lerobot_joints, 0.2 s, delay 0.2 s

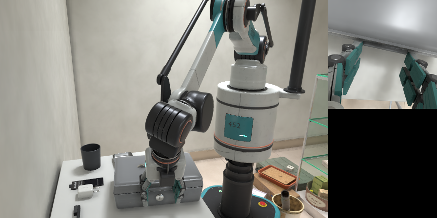R joints -1 72 125 -15 109 -39, 763 -47 67, -32 -25 -91, -62 79 0, 70. Torso joints 105. Camera 1244 230 469, -83 -47 -30, -49 87 1
{"j1.pos": -1.1, "j2.pos": 71.6, "j3.pos": 125.3, "j4.pos": -15.0, "j5.pos": 108.5, "j6.pos": -39.3, "grip.pos": 58, "t1.pos": 104.9}

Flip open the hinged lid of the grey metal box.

{"j1.pos": 0.8, "j2.pos": 61.2, "j3.pos": 125.6, "j4.pos": -10.7, "j5.pos": 103.2, "j6.pos": -40.1, "grip.pos": 47, "t1.pos": 105.1}
